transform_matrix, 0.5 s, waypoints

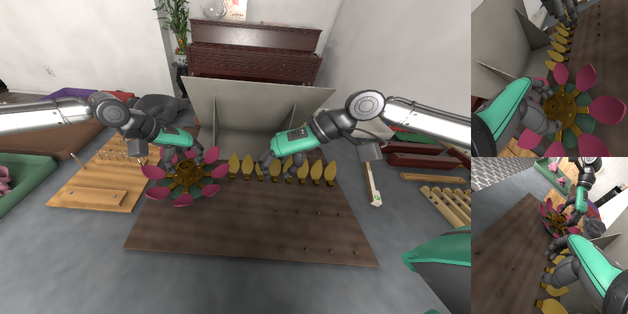R 384 -225 116, 0 0 -100, 40 91 0, 33, tips 15 23 125, 24 71 126, 6 71 125, -10 40 66, -21 40 59. L 503 2 82, 0 0 -100, -30 95 0, 56, tips 15 -11 125, 23 -82 125, 6 -83 125, -10 -40 66, -21 -39 60. Base. Camera 172 -26 428, 66 -25 -70, -29 -95 6
right matrix: -0.915 0.404 0.002 0.384 0.404 0.915 -0.002 -0.225 -0.002 -0.001 -1.000 0.116; gripper: 0.033; thumb: 0.015 0.023 0.125; index: 0.024 0.071 0.126; middle: 0.006 0.071 0.125; ring: -0.010 0.040 0.066; little: -0.021 0.040 0.059
left matrix: -0.953 -0.302 0.000 0.503 -0.302 0.953 0.002 0.002 0.000 0.002 -1.000 0.082; gripper: 0.056; thumb: 0.015 -0.011 0.125; index: 0.023 -0.082 0.125; middle: 0.006 -0.083 0.125; ring: -0.010 -0.040 0.066; little: -0.021 -0.039 0.060
base: 0.000 0.000 0.000

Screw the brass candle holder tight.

right thumb: 0.015 0.022 0.125; ring: -0.010 0.040 0.065
left matrix: -0.487 -0.873 -0.004 0.503 -0.873 0.487 0.002 0.001 0.001 0.005 -1.000 0.081; index: 0.023 -0.083 0.125; middle: 0.006 -0.082 0.125; little: -0.022 -0.039 0.059
